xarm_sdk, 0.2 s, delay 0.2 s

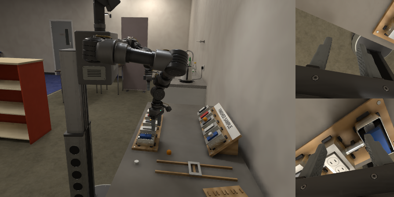R 383 -108 113, 0 0 -100, -51 -86 0, 68. L 357 467 206, 0 0 -100, 2 -100 0, 45. Base. Camera 277 -1206 619, 4 96 -29, 100 -4 2
right.set_servo_cartesian([383.1, -108.2, 112.9, 180.0, 0.0, -30.4])
right.set_gripper_position(526)
left.set_servo_cartesian([357.1, 466.6, 205.5, -180.0, 0.1, 0.9])
left.set_gripper_position(348)
base.move(0.0, 0.0, 0.0)

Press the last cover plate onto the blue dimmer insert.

right.set_servo_cartesian([430.1, -182.3, 101.9, 180.1, 0.0, -49.0])
left.set_servo_cartesian([356.9, 466.8, 205.5, -180.1, 0.1, 0.9])
